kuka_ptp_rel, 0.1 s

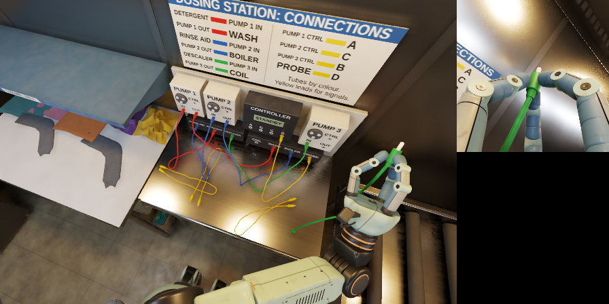R joints 53 11 96 144 80 -53, 485 -351 1536, 79 3 61, -12 -97 20, 12, tips 0 -12 146, 13 7 145, -12 8 146. Torso joints 280. Base. Camera 199 -141 1909, 44 20 -88, 38 -93 -2

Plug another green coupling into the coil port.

PTP_REL {A1 -0.08, A2 0.61, A3 -0.82, A4 -0.21, A5 0.10, A6 0.41}
GRIP(0.0)
